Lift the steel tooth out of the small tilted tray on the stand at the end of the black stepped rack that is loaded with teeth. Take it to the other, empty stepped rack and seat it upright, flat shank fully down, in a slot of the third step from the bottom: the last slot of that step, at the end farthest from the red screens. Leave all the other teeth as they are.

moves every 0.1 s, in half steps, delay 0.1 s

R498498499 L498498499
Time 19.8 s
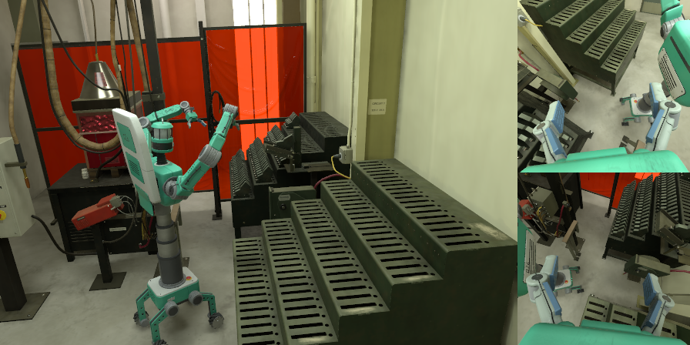C520 R443636840482567572598503521116e425648738 L379652945550560437426491433116e275646955

R496494499 L498494499
R496484499e501486503 L497484497e504486501
R497468497e501472503 L497470497e504472501
R497456497e501460503 L497456497e504460500
R497446497e499454508 L496446499e507454498
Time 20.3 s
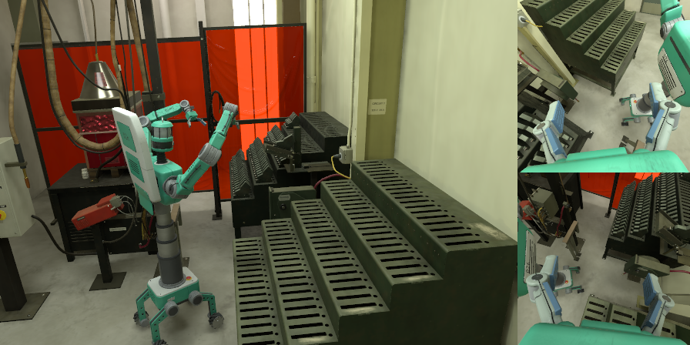C520 R443633840482567572598503521116e425645738 L379649945549560437426491433116e275643955

R498446499e501452509 L498444499e507454498
R498450499e502454507 L499448497e507454498
R498454499e502456505 L499454497e506456500
R499454497e501456503 L499454497e504458501
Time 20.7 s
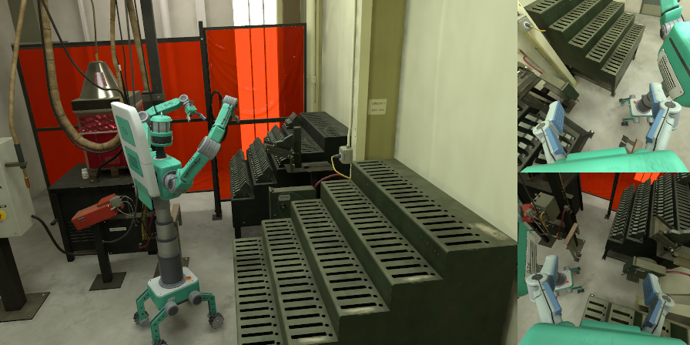C520 R443622840482567572598503521116e424633739 L379637945549560437426491433116e276632954

R497454497e501456503 L496454499e504458501
R496454499e501458503 L496454499e504458501
R496456499e503458503 L496456499e504458501
R498458499e504458501 L499458497e504458501
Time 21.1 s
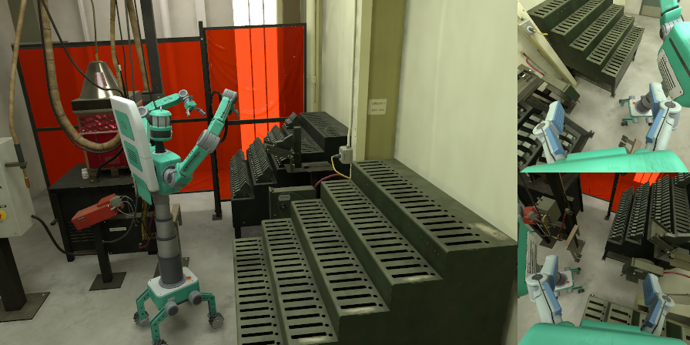C520 R443612840482567572598503521116e424624739 L379628945549560437426491433116e276623955

R499456497e502456501 L498456499e504456501
R499454497e501456503 L498452499e504456500
R497452497e501456503 L496454499e504456500
R496462499e504460500 L497462497e501460503
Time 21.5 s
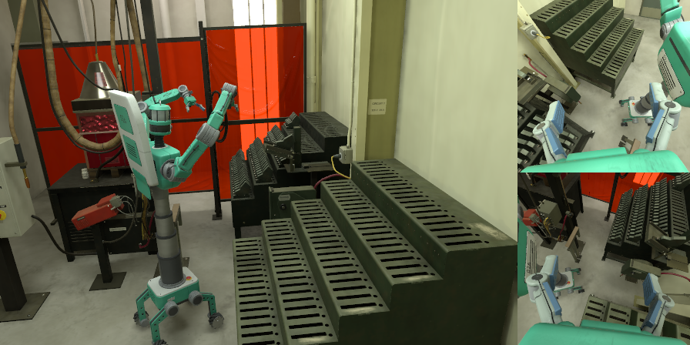C520 R444604840482567572598503521116e424615738 L379620945550560437426491433116e276614954

R496474499e506470496 L497474497e500468506
hold
hold
hold
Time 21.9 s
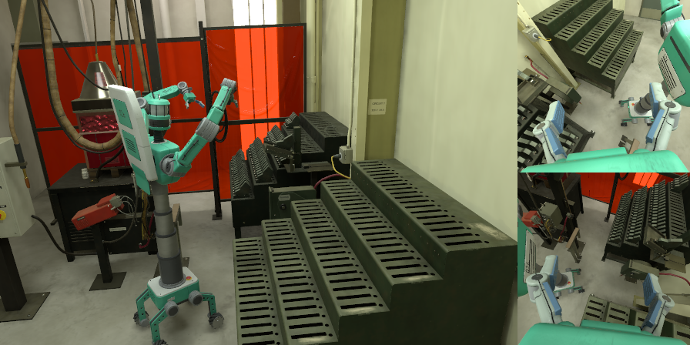C520 R443600840482567572598503521116e425611737 L379616945549560437426491433116e275610955

hold
hold
B500500499
B502500493
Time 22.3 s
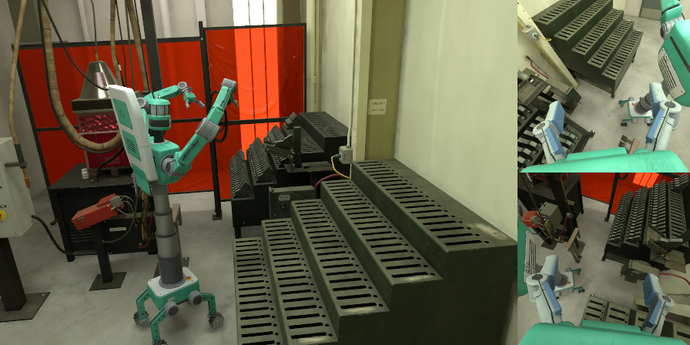C520 R443600840482567572598503521116e425611737 L379616945549560437426491433116e275610955

B506501482
B510501470
B513502459
B516502450
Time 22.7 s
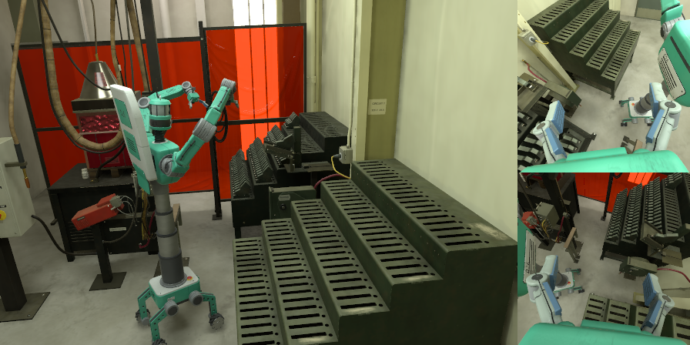C520 R446600834488568573599503514116e420611732 L391616943544560433421491439116e288610961

B519502441
B522502432
B523502426
B525502421
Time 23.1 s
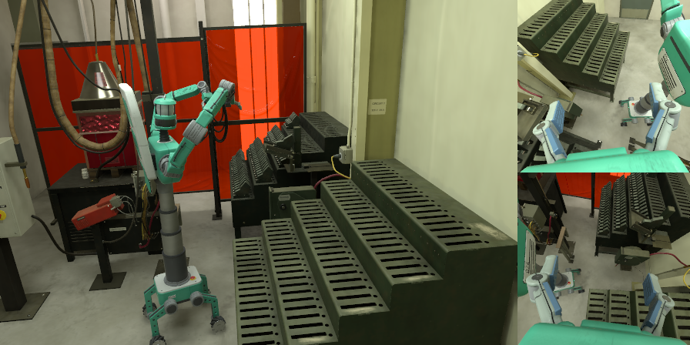C520 R451600816502567574600503495116e407611721 L417616934531560426411491455116e320610971

B526502418
B527502416
B526502417
B525502419
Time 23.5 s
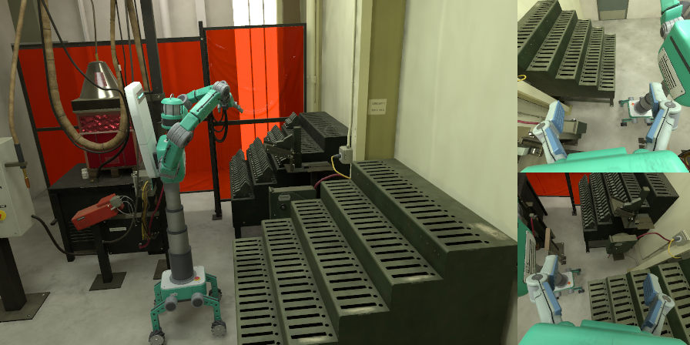C520 R454600796517567572597503474116e392611713 L445616918515560421404490474116e351610974

B524503424
B523502429
B521502436
B517502444
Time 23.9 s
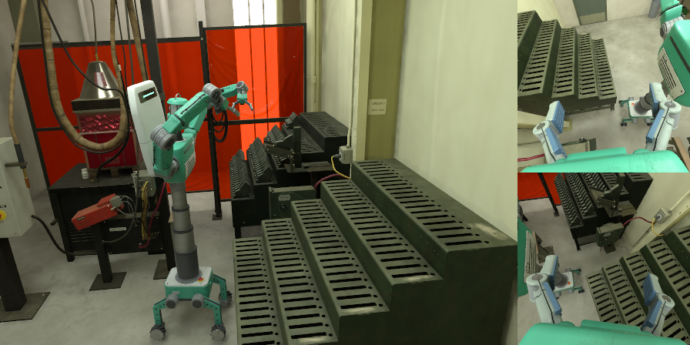C520 R451600775532567567589503454116e373611707 L468616896498560420401491496116e390610971

B514502454
B511501465
B508501476
B504501488
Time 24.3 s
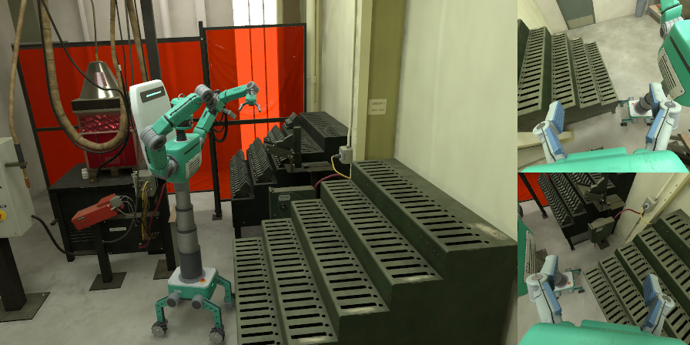C520 R448600763540567562583503444116e361611706 L480616881488560421401491508116e414610965

hold
hold
hold
hold
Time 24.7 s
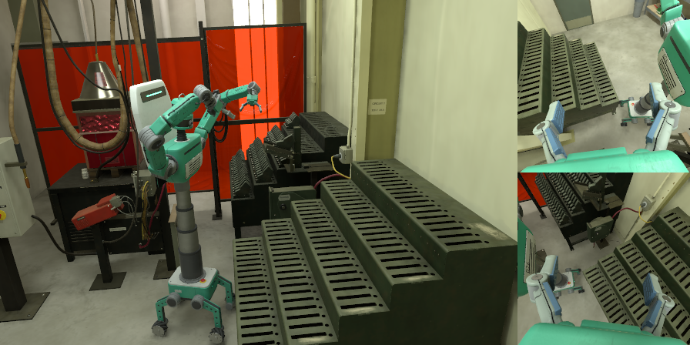C520 R447600762541567562582503443116e359611706 L481616880487560421401491509116e417610964

hold
hold
hold
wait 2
L500496500497500499500
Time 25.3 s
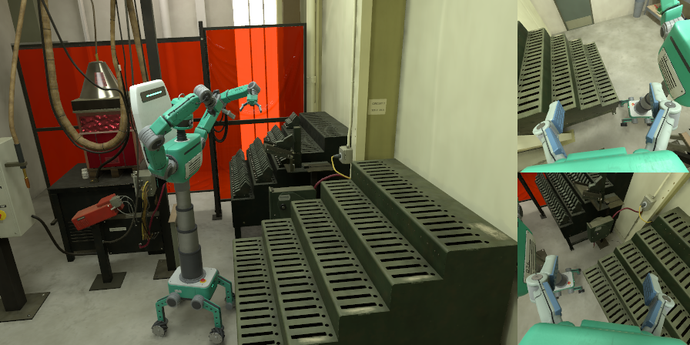C520 R447600762541567562582503443116e359611706 L481616880487560421401491509116e417610964

L508494498493498499500
L521492497486498498500e511506499
L533488495478496495500e513508500
L545486496471492494500e517514503
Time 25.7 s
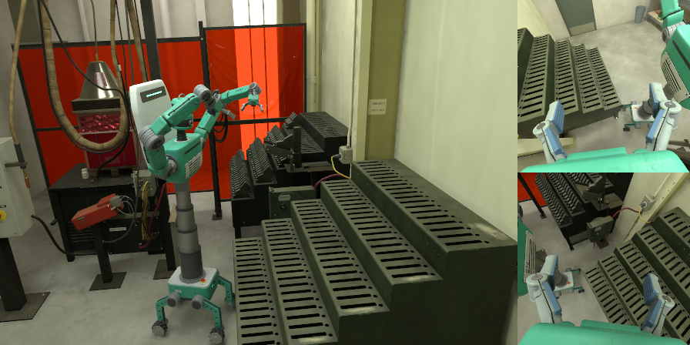C520 R447600762541567562582503443116e359611706 L484615880489554417401492509116e418611964

L558484501466488494500e521518506
L575484508461482492500e523522507
L593482517455476491500e526526507
L611490533455468489500e527530509
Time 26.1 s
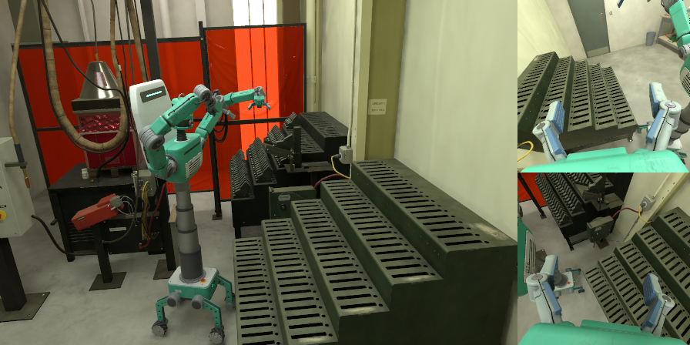C520 R447600762541567562582503443116e359611706 L498612880499532405400498500116e422614965

L626496550455458489500e528534513
L642508573457448490500e528538513
L652524598462438494500e528540513
L654542616468432498500e527540514
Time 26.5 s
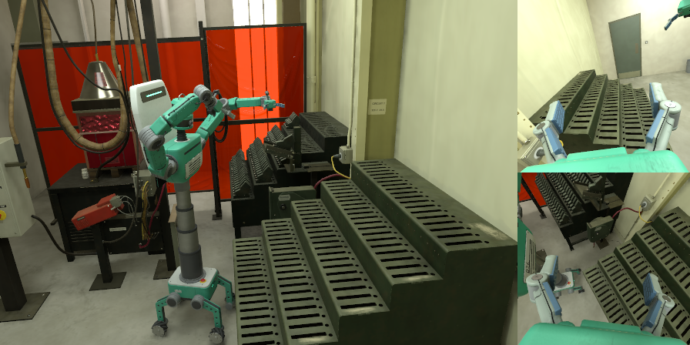C520 R447600762541567562582503443116e359611706 L530614894536498407407500464116e428622968

L641556625470430508500e525538515
L621562621470432517500e520534513
L594560603466440530500e515528508
L567554579459450540500e512520506
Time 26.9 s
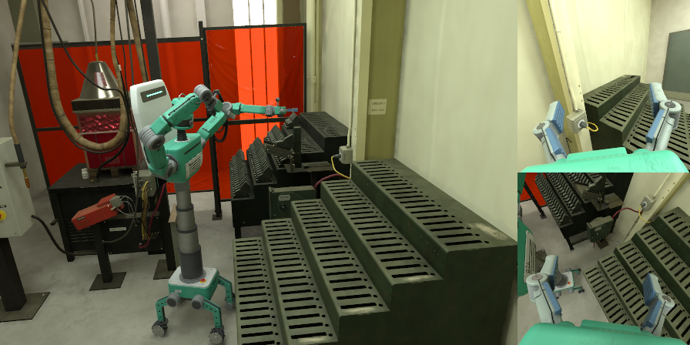C520 R447600763541568562582503443116e359611706 L554624915570488430429483432116e432627970

L546550553454456547500e508514503
L533556540455460553500e506508499
L520562537466462554500e504504498
L509558547492462548500e502500499
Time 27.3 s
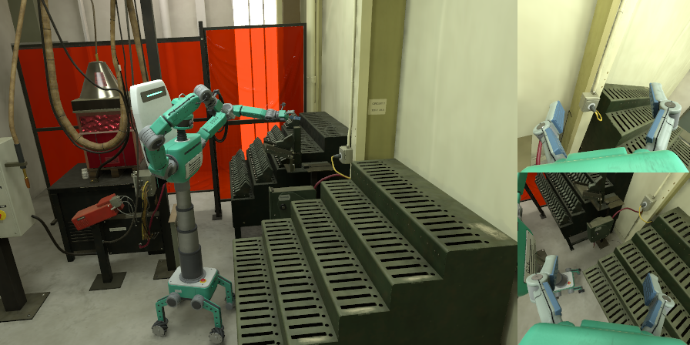C520 R447600763541568562582503443116e359611706 L564637927590499457464442427116e433630971

L498542556524468540500e497494499
L486524562548476535500e495490498
L474514566560484531500
L464508564560490533500
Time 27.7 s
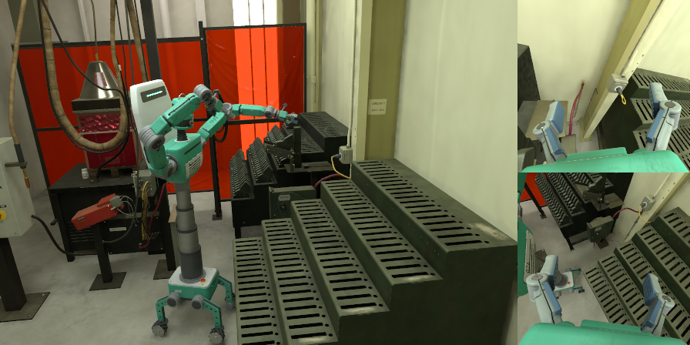C520 R447600763541568562582503443116e359611706 L563646941593533482498458409116e430629972

L456508561555496536500
L451508555550502538500e495494498
L446514553541504538500e498500501
L444520549529502541500
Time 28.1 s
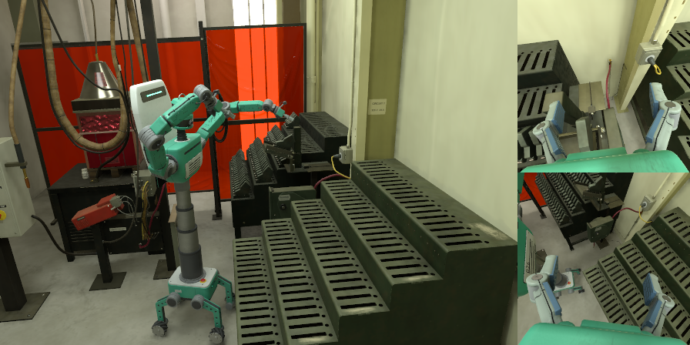C520 R447600762541567562582503443116e359611706 L554649953581559499504492400116e428627973

L442524546518500542500
L442528541510498539500e504504500
L443530539502496537500e506510504
L446530535499494534500e508510503
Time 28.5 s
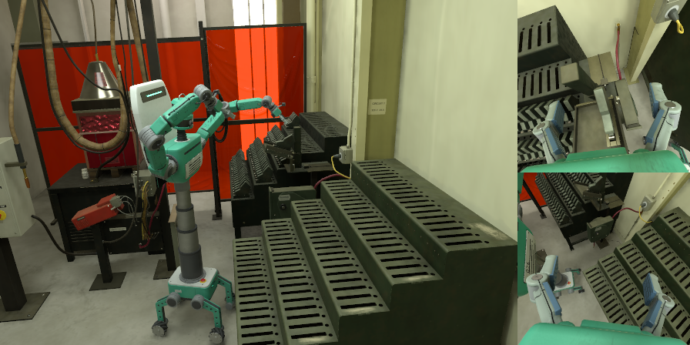C520 R447600762541568562582503443116e359611706 L543655963562579505505502400116e427628974

L451526528495492531500e511508499
L457520521496492529500e509506496
L461516517496494524500e510506497
L469510510497496517500
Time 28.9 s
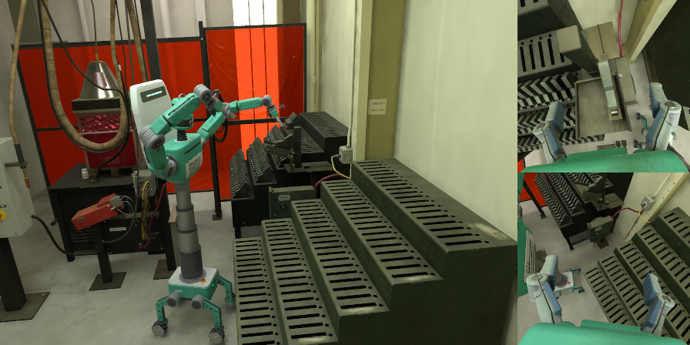C520 R447600763541568562582503443116e359611706 L535660967546589505508501400116e427629975

L477506507497498512500
L484502503
hold
L495496498
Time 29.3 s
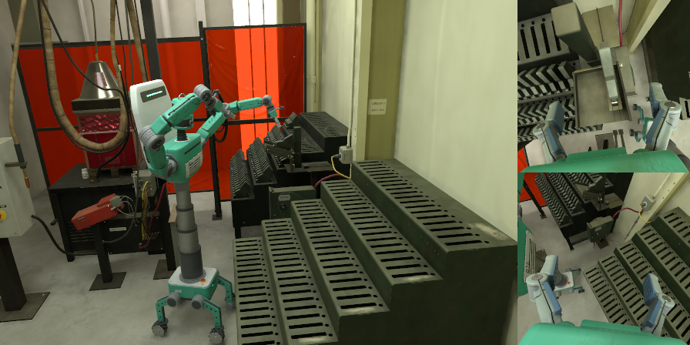C520 R447600763541568562582503443116e359611706 L532662969539592504509500400116e427630975

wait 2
L496496497
hold
L496494495
L493492495
L494492496498500501500
hold
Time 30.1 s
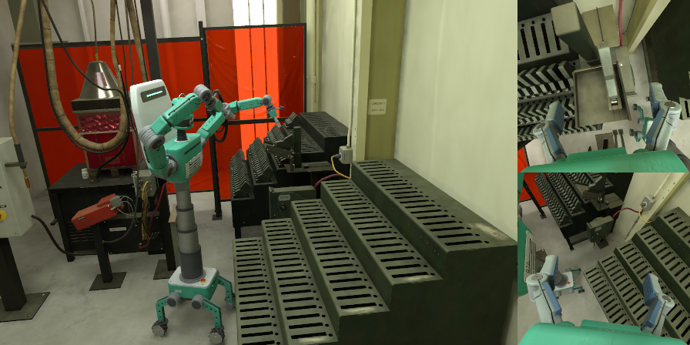C520 R447600763541568562582503443116e359611706 L531661969539592504509500400116e427630975

L496496497
hold
L498500496502500499460
L503512496503500501460
L506522495501500502460
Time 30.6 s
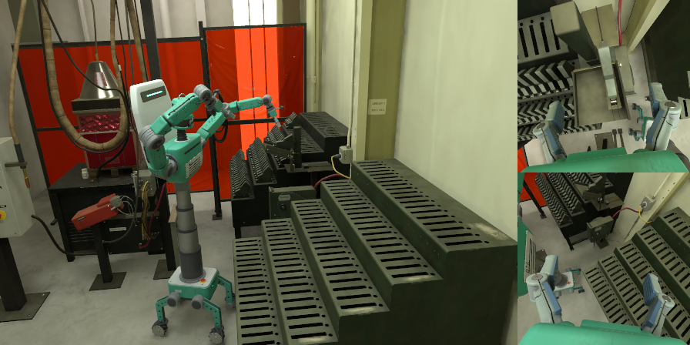C520 R447600763541568562582503443116e359611706 L531662969539592503509500400116e427630975

L508526494500500500460
L506524495500500500460
L506524495500500500474
L506524495
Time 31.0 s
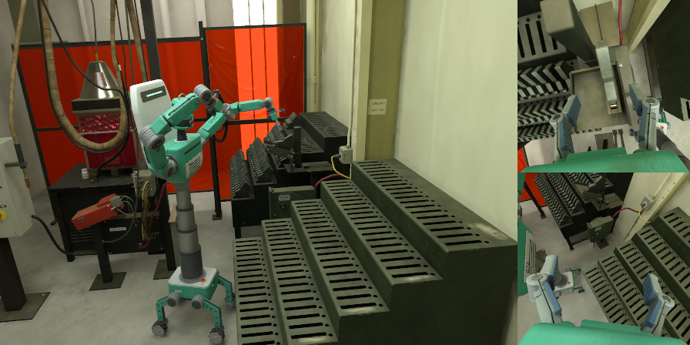C520 R447600763541568562582503443116e359611706 L534668968538592504509500400076e429632975

L506524495501500502500
L508524494
L508524494
L506524495
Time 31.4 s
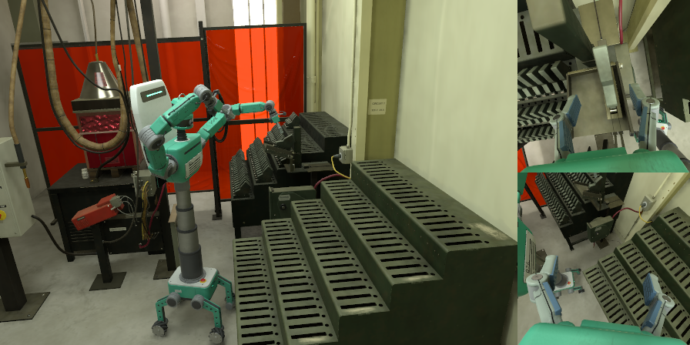C520 R447600763541568562582503443116e359611706 L536673967537593504509501400076e431633974

L507524497500500500500
L507524497
L506524495
L506524495500500500500
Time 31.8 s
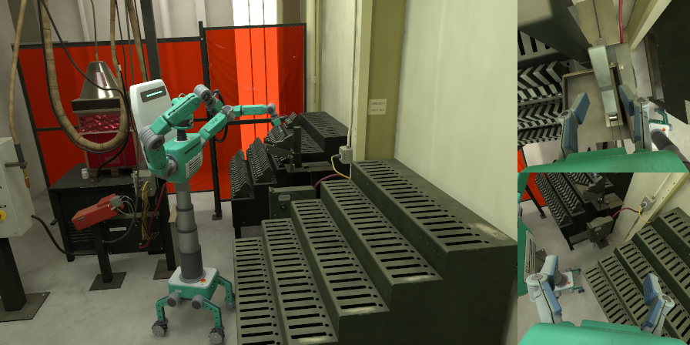C520 R447600763541568562582503443116e359611706 L538679967537593504509501400050e433635974

L507524497
L508522498
L508524498500500500500
L508524498
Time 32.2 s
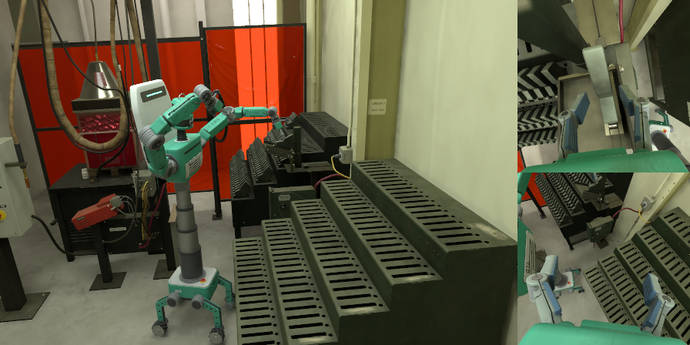C520 R447600763541568562582503443116e359611706 L540685966537593504509501400050e435637973

L506526499
L506522499
L506522499
L504516500
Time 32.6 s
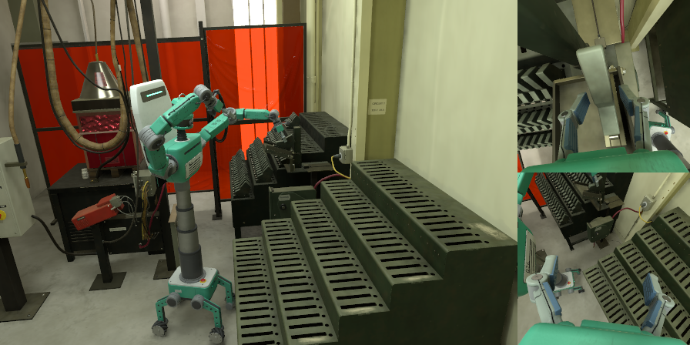C520 R447600763541568562582503443116e359611706 L543692967536593504509501400050e438640972

hold
hold
L496494497
hold
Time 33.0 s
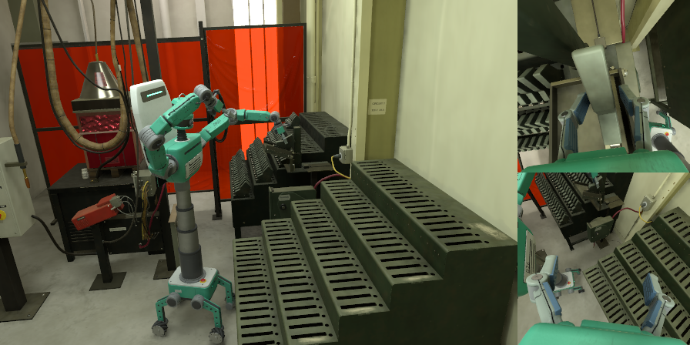C520 R447600763541568562582503443116e359611706 L544694967536593504509501400050e439640972

L496498497499500503485
L494506496498500505500
L491512495500500509500
L489514496498500510500
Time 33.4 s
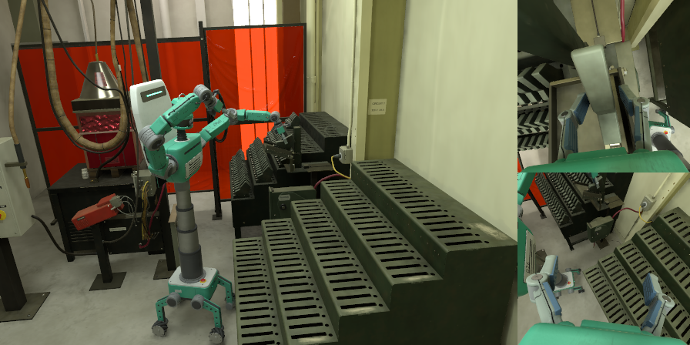C520 R447600763541568562582503443116e359611706 L544694967535594503509500400050e439640971

L489514496499500512500
L490514498498500510500
L491514495498500510500
L492514497498500510500
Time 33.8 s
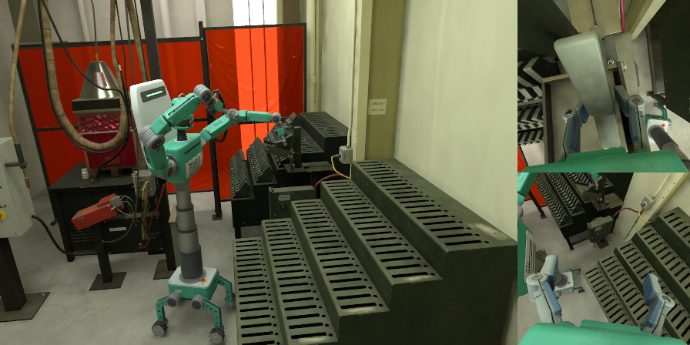C520 R447600763541568562582503443116e359611706 L542698966527596503509500400035e442642969

L491518495501502511500
L489522496501500511500
L490522498500500509500
L491520500499500507500
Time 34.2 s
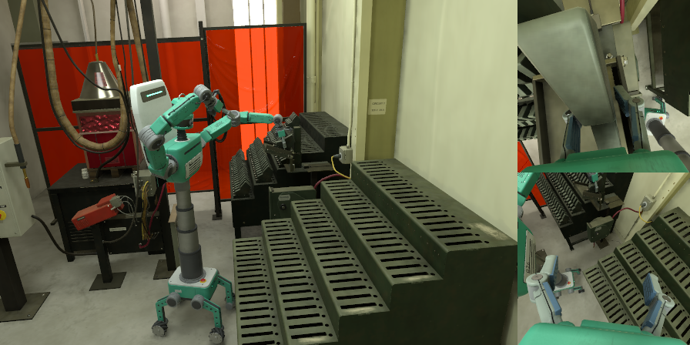C520 R447600763541568562582503443116e359611706 L541703966520598502509500400035e445644967

L492514497
L492506497499500503500
L495498498
hold
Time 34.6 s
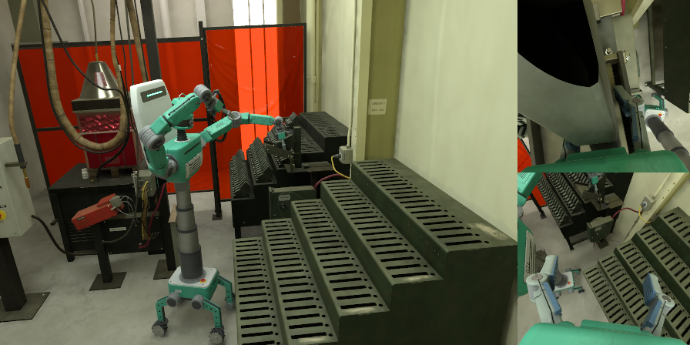C520 R447600763541568562582503443116e359611706 L540707966516599501509500400035e446645967

L496496497502500499465
hold
hold
hold
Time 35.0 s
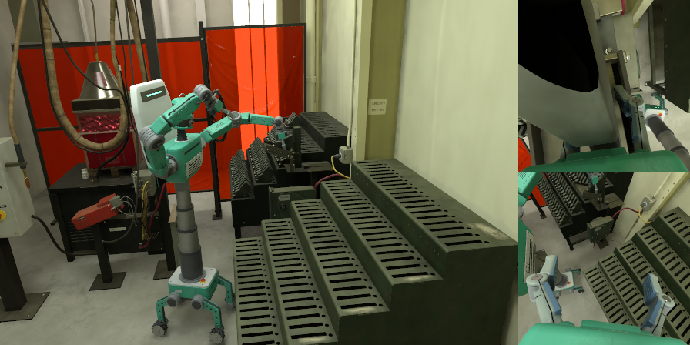C520 R447600763541568562582503443116e359611706 L540707966516599502509500400032e446645967

hold
L496494497500500500500
hold
hold
hold
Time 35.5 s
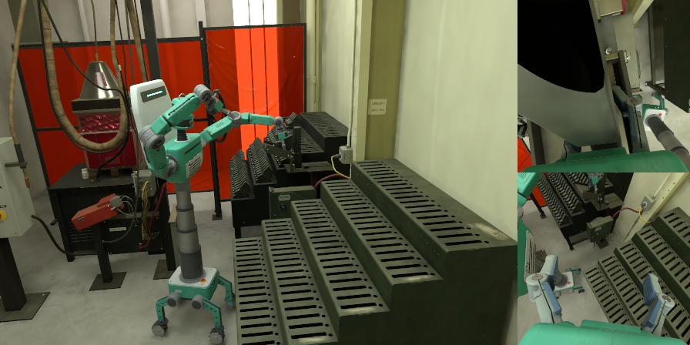C520 R447600763541568562582503443116e359611706 L540707966516599502509500400026e446645967

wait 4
L496484497
L496474497
L498464496499500498500
L501454497499500494500
L503442496502500490500
